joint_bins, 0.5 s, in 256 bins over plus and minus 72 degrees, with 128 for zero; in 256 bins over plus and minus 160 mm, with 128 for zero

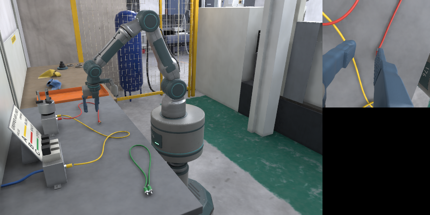R joints 7 16 116 -19 48 -77, 482 -113 89, -1 -24 -97, -99 12 -2, 42. Torso joints 99. Base. Camera 768 1195 618, -44 -81 -38, -88 48 -1

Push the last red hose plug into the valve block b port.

136 144 114 149 151 91 119 128 128 128 128
